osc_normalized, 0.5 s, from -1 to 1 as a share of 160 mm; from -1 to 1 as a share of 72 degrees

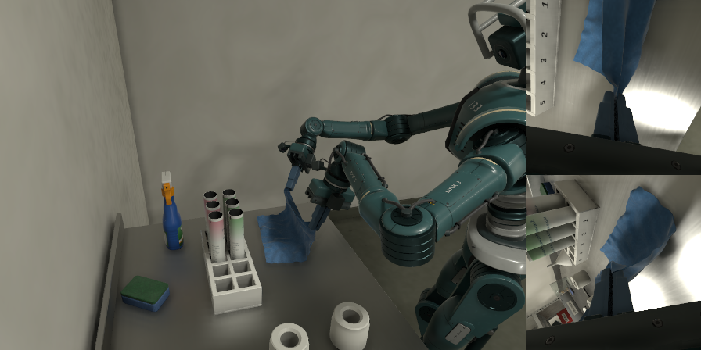R 550 177 125, -4 77 -64, 0 -64 -77, 2. L 411 310 111, 27 21 -94, -67 -66 -34, 2. Camera 131 1067 668, 45 -77 -46, -86 -50 0

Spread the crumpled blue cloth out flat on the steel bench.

[-0.233, -0.254, -0.356, -0.029, -0.014, 0.196, 1.00, -0.262, -0.246, -0.343, 0.062, -0.033, 0.007, 1.00]
